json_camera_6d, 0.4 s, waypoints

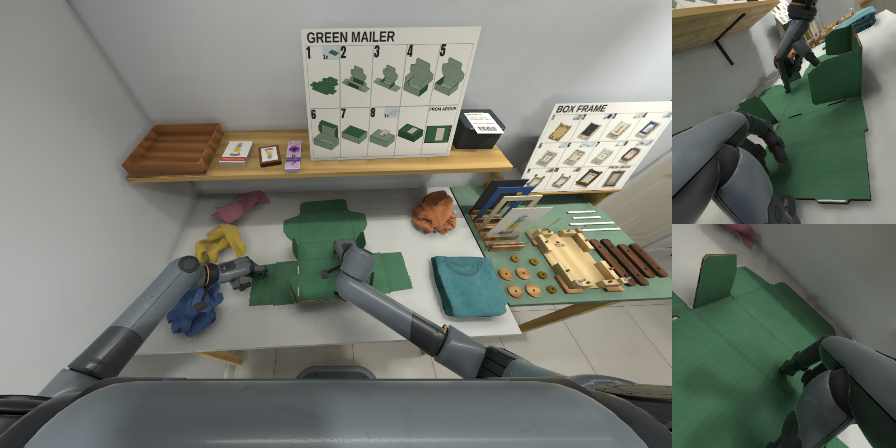R 18 129 778, 0 58 81, -21 -79 57, 61, tips 11 -7 123, 28 96 127, 6 44 71, -13 41 64. L -264 188 745, 29 54 79, -77 63 -14, 20, tips 16 -20 108, 26 -69 109, 6 -44 75, -13 -40 67. Base. Head 0 53. Camera 715, 0 -60 -80
{"right": {"position": [0.018, 0.129, 0.778], "rotation": [-0.977, 0.171, -0.127, -0.213, -0.794, 0.569], "gripper": 0.061, "thumb": [0.011, -0.007, 0.123], "index": [0.028, 0.096, 0.127], "middle": [0.006, 0.044, 0.071], "ring": [-0.013, 0.041, 0.064]}, "left": {"position": [-0.264, 0.188, 0.745], "rotation": [0.571, 0.567, -0.594, -0.768, 0.625, -0.141], "gripper": 0.020, "thumb": [0.016, -0.020, 0.108], "index": [0.026, -0.069, 0.109], "middle": [0.006, -0.044, 0.075], "ring": [-0.013, -0.040, 0.067]}, "base": [0.000, 0.000, 0.000], "head": [0.000, 0.926]}

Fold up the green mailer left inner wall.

{"right": {"position": [0.018, 0.136, 0.785], "rotation": [-0.978, 0.166, -0.129, -0.210, -0.793, 0.571], "gripper": 0.044, "thumb": [0.017, 0.000, 0.125], "index": [0.028, 0.092, 0.127], "middle": [0.006, 0.044, 0.066], "ring": [-0.013, 0.041, 0.060]}, "left": {"position": [-0.258, 0.181, 0.739], "rotation": [0.521, 0.500, -0.692, -0.675, 0.737, 0.024], "gripper": 0.005, "thumb": [0.018, -0.025, 0.107], "index": [0.026, -0.070, 0.109], "middle": [0.006, -0.043, 0.075], "ring": [-0.013, -0.040, 0.066]}, "base": [0.000, 0.000, -0.001], "head": [0.000, 0.926]}
